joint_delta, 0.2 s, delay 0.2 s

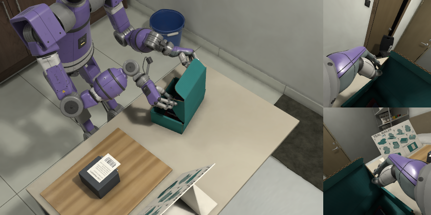R joints 50 16 -57 111 -22 -85 127, 536 9 982, 64 48 -60, 62 -78 4, 4, tips 19 38 125, 26 60 128, 6 53 125, -10 43 56. L joints 18 12 -10 128 -24 -71 98, 506 214 983, 75 -28 -60, -38 -92 -4, 4, tips 18 -40 124, 25 -61 127, 6 -55 126, -10 -43 55. Torso joints 484. Base. Camera 1157 -830 2246, -39 49 -78, 80 60 -3

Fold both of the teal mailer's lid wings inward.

R421556458513385608579496t496514495i496483494m500498499r500500500 L371516510487443704576496t496487495i497514495m499507497r500500500 B500500500
